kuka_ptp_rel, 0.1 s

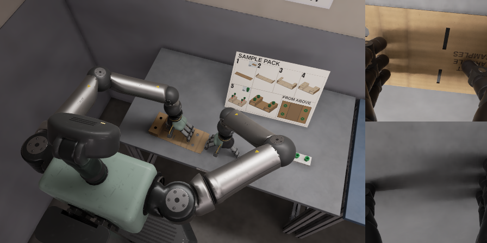R joints 95 47 -124 106 -59 -5 61, 471 -274 16, 0 1 -100, 7 100 1, 126, tips 0 -76 145, 23 74 147, 0 74 146, -23 74 147. L joints 85 4 -108 84 -67 -2 76, 486 -49 25, 0 -7 -100, 7 99 -7, 93, tips 0 55 146, 23 -55 149, 0 -55 148, -23 -55 148. Torso joints 804. Base. Camera -99 -364 1348, 43 21 -88, 36 -93 -5

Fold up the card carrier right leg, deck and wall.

R: PTP_REL {A1 -0.14, A2 -0.31, A3 0.10, A4 -0.08, A5 0.00, A6 -0.03, A7 0.24}
L: PTP_REL {A1 0.19, A2 -1.85, A3 -0.58, A4 -1.63, A5 -1.74, A6 0.32, A7 0.42}
L: GRIP(67.5)
L: SET_thumb({thumb_x 0.0, thumb_y -3.2, thumb_z -0.5})
L: SET_index({index_x 0.0, index_y 2.6, index_z 0.1})
L: SET_middle({middle_x 0.0, middle_y 2.6, middle_z 0.1})
L: SET_ring({ring_x 0.0, ring_y 2.6, ring_z 0.0})
